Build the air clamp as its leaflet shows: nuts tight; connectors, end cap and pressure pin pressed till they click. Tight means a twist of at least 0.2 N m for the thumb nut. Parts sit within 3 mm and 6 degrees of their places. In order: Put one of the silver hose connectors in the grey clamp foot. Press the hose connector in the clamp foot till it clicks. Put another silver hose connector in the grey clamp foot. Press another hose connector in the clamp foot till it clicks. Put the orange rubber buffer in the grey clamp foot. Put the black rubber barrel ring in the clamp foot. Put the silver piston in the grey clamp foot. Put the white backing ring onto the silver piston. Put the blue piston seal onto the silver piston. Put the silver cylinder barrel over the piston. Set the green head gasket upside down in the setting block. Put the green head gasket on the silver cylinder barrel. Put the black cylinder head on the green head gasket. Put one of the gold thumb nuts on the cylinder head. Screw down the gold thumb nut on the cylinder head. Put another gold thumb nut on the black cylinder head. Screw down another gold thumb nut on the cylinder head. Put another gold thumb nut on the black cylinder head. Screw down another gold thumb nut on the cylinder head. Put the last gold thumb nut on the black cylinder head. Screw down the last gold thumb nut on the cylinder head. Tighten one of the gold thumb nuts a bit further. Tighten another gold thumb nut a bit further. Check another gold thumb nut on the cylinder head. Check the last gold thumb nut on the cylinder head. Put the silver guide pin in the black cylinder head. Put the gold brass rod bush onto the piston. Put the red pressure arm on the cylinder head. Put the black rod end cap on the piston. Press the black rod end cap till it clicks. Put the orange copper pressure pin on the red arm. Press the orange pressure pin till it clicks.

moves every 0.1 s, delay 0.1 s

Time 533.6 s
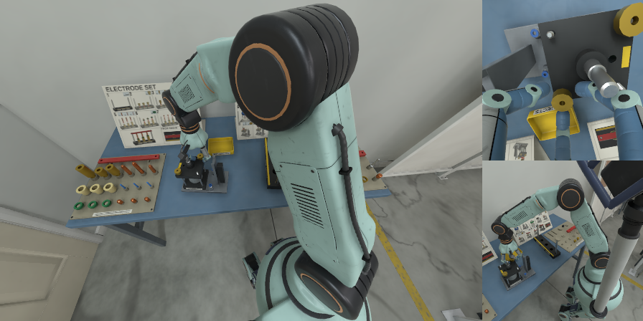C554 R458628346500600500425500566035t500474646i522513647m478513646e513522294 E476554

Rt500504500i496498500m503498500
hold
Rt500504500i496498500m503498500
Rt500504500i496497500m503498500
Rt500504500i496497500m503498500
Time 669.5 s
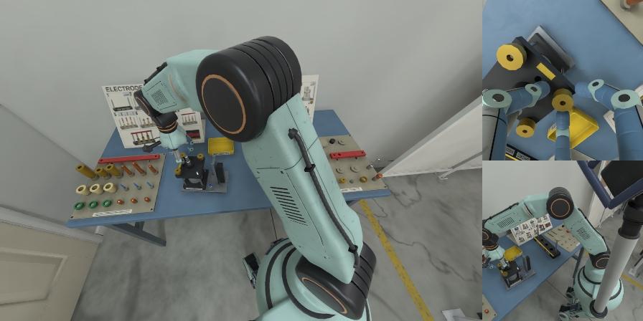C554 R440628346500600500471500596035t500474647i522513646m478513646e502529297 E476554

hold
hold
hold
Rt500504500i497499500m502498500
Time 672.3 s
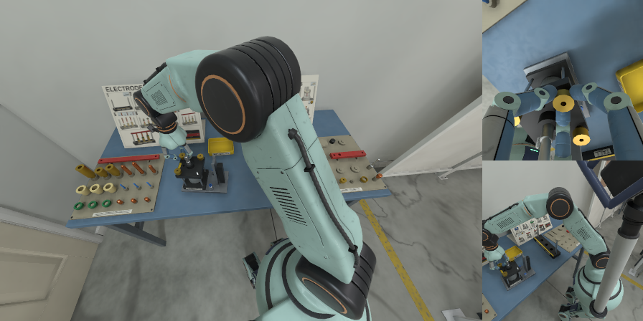C554 R440628346500600500580499560018t500484646i515509646m485510646e502529296 E476554

hold
hold
Rt500508497i490494495m510494495
Rt500499500i499500500m501500500
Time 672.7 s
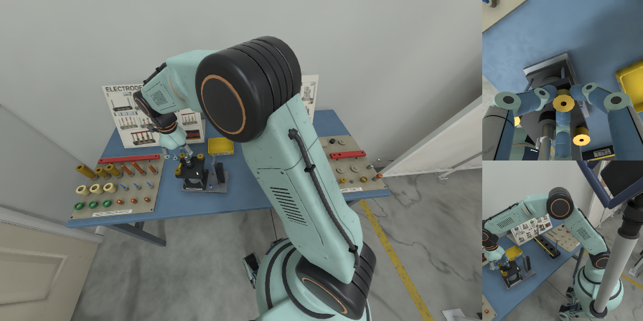C554 R440628346500600501580499560019t500484646i515509646m485510646e502529296 E476554

Rt500498500i502501500m498501500
Rt500496500i503502500m496502500
Rt500492500i505503500m494503500
Ri505502499m494502500
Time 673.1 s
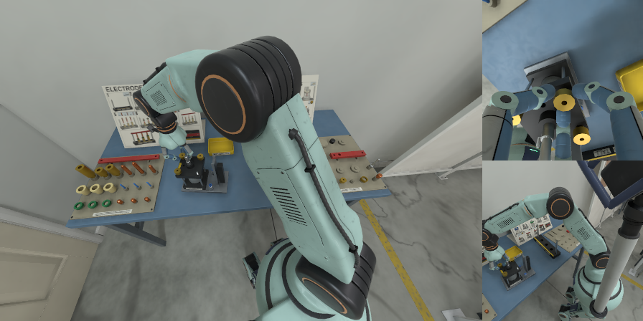C554 R440628346500600501580499560026t500480646i519511647m482511646e502529296 E476554

Ri503501500m497501500
hold
R501500500499488500500
R501500500499466500500
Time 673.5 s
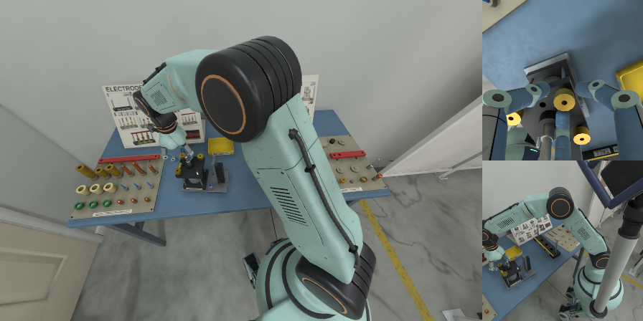C554 R440628346500600500578500562035t500474647i522513647m478513646e502529296 E476554

R500500500500450500500
R500500500500445500500
R500500500500445500500
R500501501500445500500
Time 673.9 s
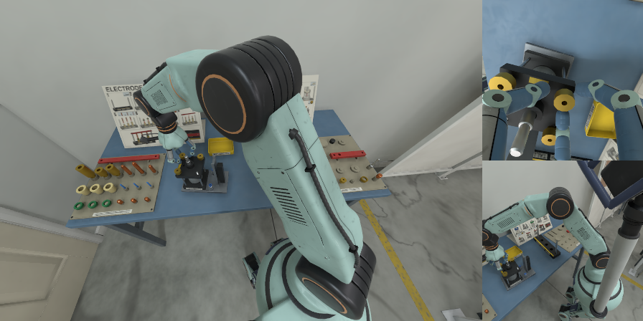C554 R440628346500600500517500599035t500474647i522513647m478513646e502529296 E476554

R500500501500457500500
R500500500500479500500
hold
R500500500
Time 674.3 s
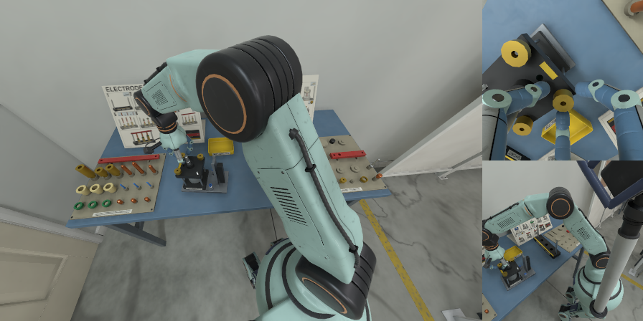C554 R440628346500600500467500595035t500474647i522513647m478513646e502529296 E476554

hold
hold
Rt500501500i499499500
Rt500505500i495497500m504498500
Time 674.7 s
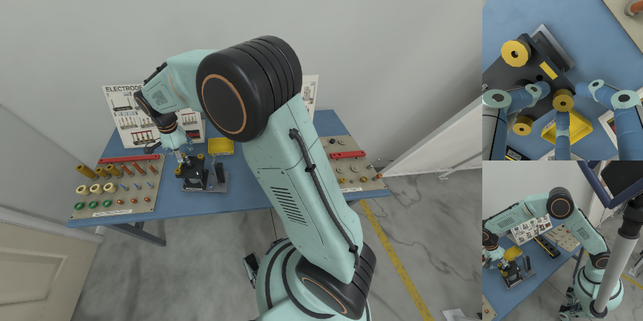C554 R440628346500600500468500595035t500474647i522513647m478513646e502529296 E476554

hold
Rt500505500i495497500m504498500
Rt500505500i495497500m504497500
Rt500505500i495497500m504497500
